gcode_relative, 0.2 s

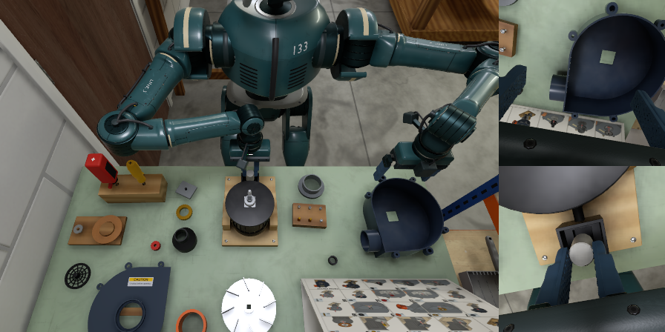R 300 -59 873, 17 0 -99, 1 -100 0, 23. L 371 329 992, 0 0 -100, 0 100 0, 110. Base. Camera 715 -49 1635, -50 -1 -87, -2 100 -1

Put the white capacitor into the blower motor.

T1 G91 G1 X-0.1 Y0.0 Z-4.7 A0.0 B0.0 C0.0 S12.3
